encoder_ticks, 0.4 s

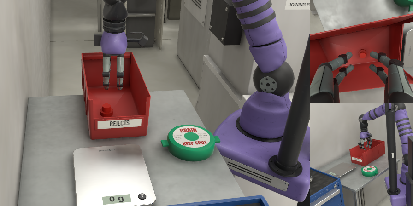R joints -3 23 47 97 -18 67 -72, 425 286 962, 0 0 -100, -59 81 0, 42, tips 18 -29 147, 18 29 147, -18 28 146, -18 -28 146. Torso joints 427. Camera -201 1101 1481, 44 -75 -50, -84 -54 6
2018,2309,2578,3154,1844,2815,1227,42,18,-29,147,18,29,147,-18,28,146,-18,-28,146,427

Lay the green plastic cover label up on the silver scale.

2041,2199,2618,3182,1926,2865,1220,81,18,-51,147,18,50,147,-18,50,146,-18,-50,146,427
